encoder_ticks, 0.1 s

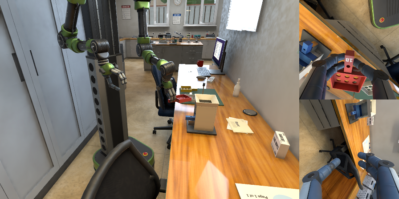R joints -3 -46 140 0 -85 -11, 301 -193 292, 74 16 -66, 63 18 75, 42, tips 0 -30 145, 12 29 147, -12 29 147. L joints -21 -4 88 -12 -112 0, 401 155 117, 27 12 -95, -89 40 -21, 13, tips 0 15 144, 12 -15 146, -12 -16 146. Torso joints 823. Base. Camera 1010 -728 600, -62 67 -41, 74 67 -1
2017,1525,3638,2047,1083,1921,42,0,-30,145,12,29,147,-12,29,147,1814,1997,3054,1908,776,2054,13,0,15,144,12,-15,146,-12,-16,146,823,0,0,2048

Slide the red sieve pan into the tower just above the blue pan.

2018,1525,3638,2048,1084,1919,42,0,-30,146,12,29,147,-12,29,147,1715,2089,2943,1827,781,1911,0,0,-9,132,12,9,135,-12,8,135,823,0,0,2048
